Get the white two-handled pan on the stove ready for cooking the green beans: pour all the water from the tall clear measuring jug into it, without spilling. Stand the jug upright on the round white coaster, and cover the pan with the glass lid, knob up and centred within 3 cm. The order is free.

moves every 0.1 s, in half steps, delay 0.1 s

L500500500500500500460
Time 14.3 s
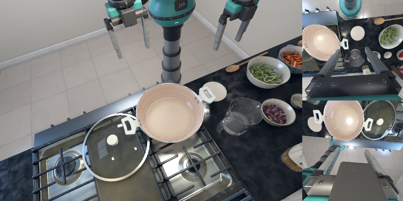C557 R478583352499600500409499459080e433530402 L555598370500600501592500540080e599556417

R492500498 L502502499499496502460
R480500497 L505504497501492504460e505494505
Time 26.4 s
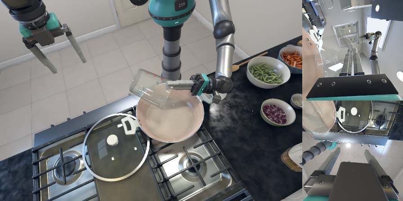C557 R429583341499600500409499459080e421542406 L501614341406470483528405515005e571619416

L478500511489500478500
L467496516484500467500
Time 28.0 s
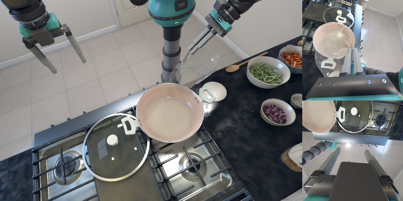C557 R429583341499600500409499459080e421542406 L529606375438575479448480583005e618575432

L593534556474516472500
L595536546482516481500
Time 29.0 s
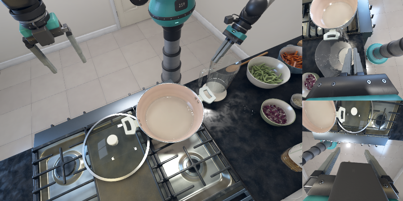C557 R429583341499600500409499459080e421542406 L557640388449581472460506591005e629589458

L500536500e497510497
L500522500e497502495
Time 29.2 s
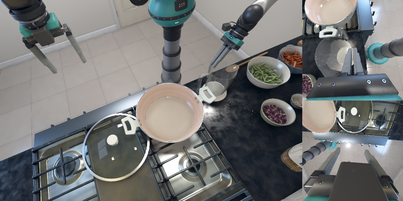C557 R429583341499600500409499459080e421542406 L556646388449581472459506591005e628590458

L502512499
L500508500
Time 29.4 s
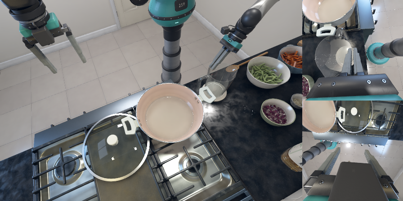C557 R429583341499600500409499459080e421542406 L556647388449581472459506591005e628590458

L500504500501500498500
hold
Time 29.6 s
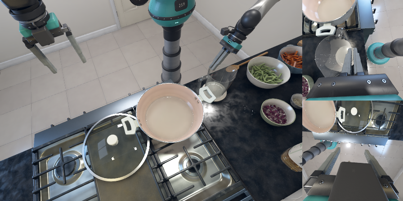C557 R429583341499600500409499459080e421542406 L556648388449581472459506591005e628590458

L502504501
L502504501500500500500
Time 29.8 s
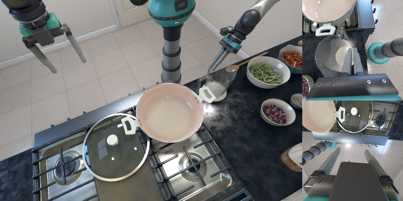C557 R429583341499600500409499459080e421542406 L556648388450582472460506591005e628590457

hold
hold
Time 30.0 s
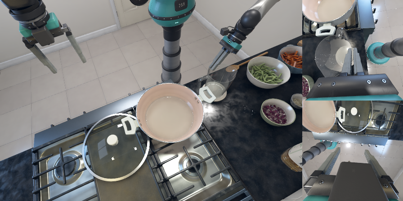C557 R429583341499600500409499459080e421542406 L556648388449582472460506591005e628590457

hold
hold
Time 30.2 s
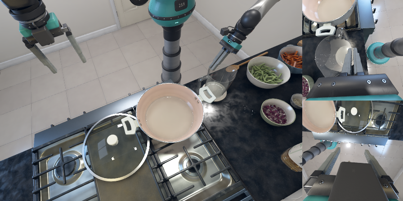C557 R429583341499600500409499459080e421542406 L556648388449582472460506591005e628590457

hold
hold
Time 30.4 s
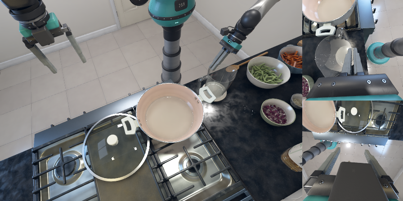C557 R429583341499600500409499459080e421542406 L556648388449582472460506591005e628590457

hold
hold
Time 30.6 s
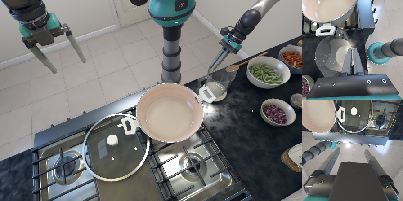C557 R429583341499600500409499459080e421542406 L556648388449582472460506591005e628590457

hold
hold
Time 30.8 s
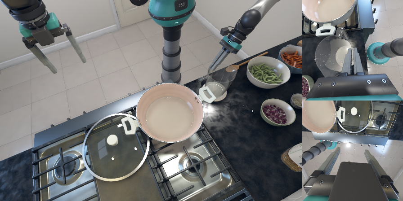C557 R429583341499600500409499459080e421542406 L556648388449582472460506591005e628590457

hold
hold
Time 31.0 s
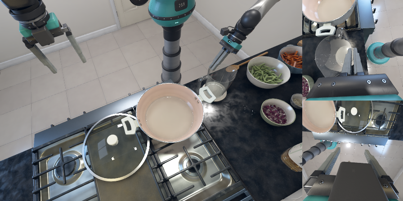C557 R429583341499600500409499459080e421542406 L556648388449582472460506591005e628590457

hold
L500500500500500500500
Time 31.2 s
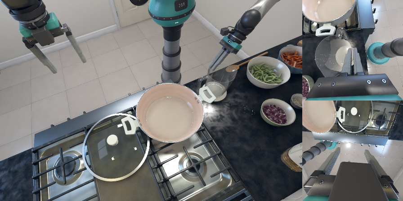C557 R429583341499600500409499459080e421542406 L556648388449582472460506591005e628590457

hold
hold
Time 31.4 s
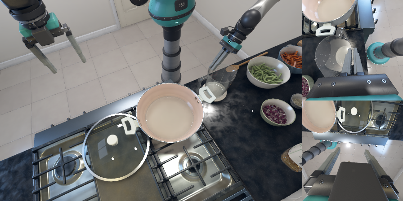C557 R429583341499600500409499459080e421542406 L556648388449582472460506591005e628590457

hold
hold
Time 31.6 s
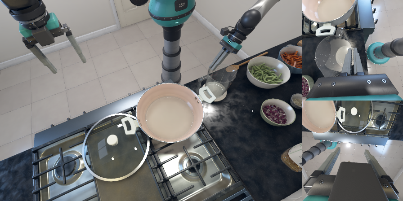C557 R429583341499600500409499459080e421542406 L556648388449582472460506591005e628590457

L500500500500500500520
hold
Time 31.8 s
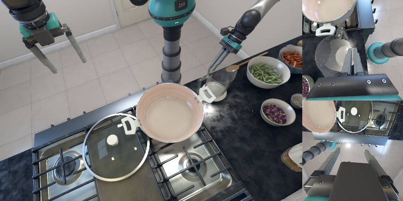C557 R429583341499600500409499459080e421542406 L556648388449582472460506591005e628590457

hold
hold
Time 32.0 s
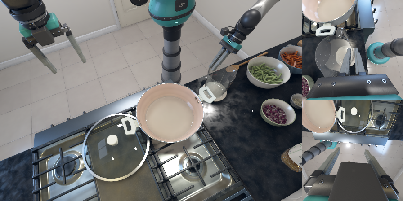C557 R429583341499600500409499459080e421542406 L556648388449582472460506591019e628590457

hold
hold
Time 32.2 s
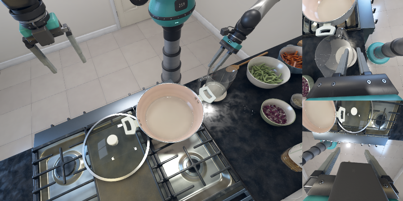C557 R429583341499600500409499459080e421542406 L556648388449582472460506591025e628590457

hold
hold
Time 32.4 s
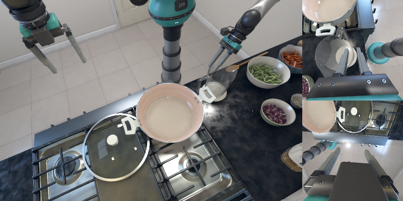C557 R429583341499600500409499459080e421542406 L556648388449582472460506591025e628590457

hold
R503512495494500498484 L505494503
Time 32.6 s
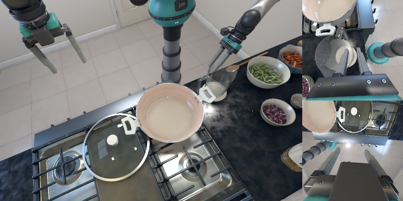C557 R429583341499600500409499459080e421542406 L556648388449582472460506591025e628590457

R507528487491502496500 L513484507
R512550478483504493500 L523466514
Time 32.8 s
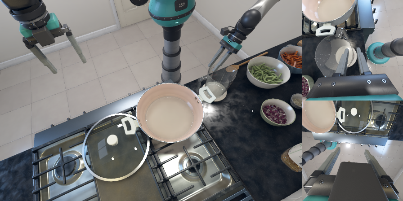C557 R429585340500600497408499460072e419545406 L557647388449582472460506591025e629589459

R518566470475506491500 L530450518
R526576465470506490500e463566523 L536442522
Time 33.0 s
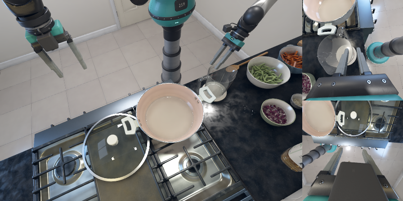C557 R430591338503599490408499462064e415552408 L560643390450582472460506591025e630587463

R529580462468504487500e471544530 L538440520
R529584460468506487500e481518534 L538440520
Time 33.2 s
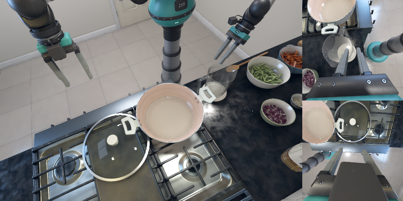C557 R432597335505598481407498464064e413555409 L563638392450582472459506591025e631585465

R528592458466508487500 L536440520
R523594459466508487500 L528452518
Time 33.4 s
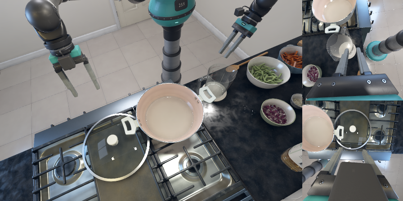C557 R436609329510594466406498467064e410558414 L568629394449582472460507591025e632581472

R521590460470506488500 L518468511
R519580461477506492500 L511482505
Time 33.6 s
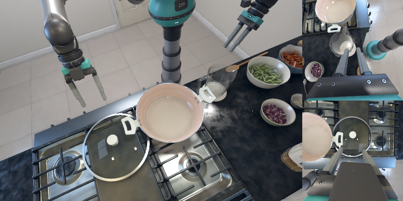C557 R438619325514588455405499469064e409560415 L571624396450582472460507591025e632579474

R514568464487504494500
R509548473492502498500
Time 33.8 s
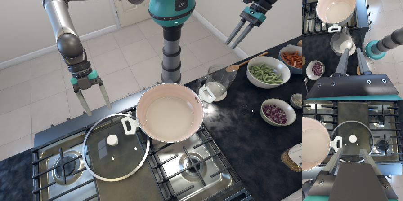C557 R440628320516584448404500471064e410563412 L572623397449582472460506591025e632579474

R503530482
R501516490
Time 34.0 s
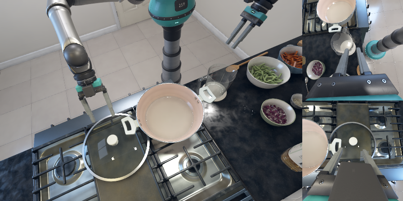C557 R441632318516583446404500471064e410566410 L572623396449582472460506591025e632579474

hold
hold
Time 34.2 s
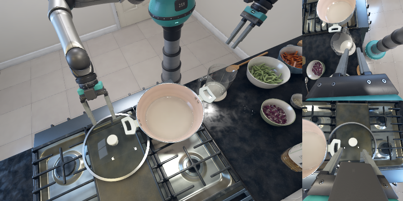C557 R441634317516583446404500472064e410566410 L572623396449582472460506591025e632579474

hold
R502508494
